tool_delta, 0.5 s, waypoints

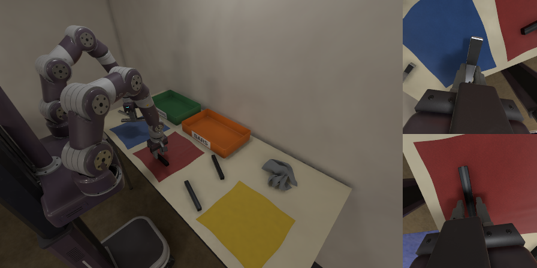R -251 724 745, -12 99 12, 73 0 69, 30. L -419 626 950, 0 100 0, 6 0 -100, 21. Base. Camera 760, -2 62 78, 100 3 0

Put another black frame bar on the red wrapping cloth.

R479495465500500501505 L500500499500500500491 B500500500
